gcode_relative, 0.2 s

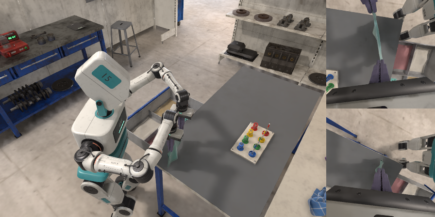R 431 -21 1012, 0 0 -100, -97 23 0, 2. L 472 151 1010, 1 0 -100, -97 23 0, 2. Base. Camera 548 -807 2052, -14 72 -67, 98 17 -2

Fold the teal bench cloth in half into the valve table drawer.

T1 G91 G1 X-6.5 Y-4.3 Z2.4 A0.2 B-0.3 C1.0 S0.7
T2 G91 G1 X-9.0 Y-4.8 Z3.0 A0.0 B-0.1 C1.0 S0.5
